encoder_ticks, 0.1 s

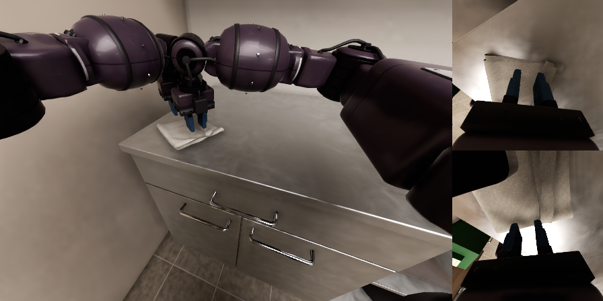R joints 122 64 -69 104 -90 92 -121, 737 -117 955, 11 1 -99, 15 -99 1, 26. L joints 139 22 -88 44 -81 86 60, 869 -92 954, 12 1 -99, 17 -99 1, 26. Torso joints 71. Camera 340 -35 1165, 72 -32 -62, -41 -91 0
3441,2773,1266,3231,1027,3099,676,26,3625,2303,1045,2545,1122,3025,2735,26,71

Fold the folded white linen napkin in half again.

3440,2771,1265,3228,1028,3101,674,26,3622,2302,1048,2540,1125,3026,2731,26,71
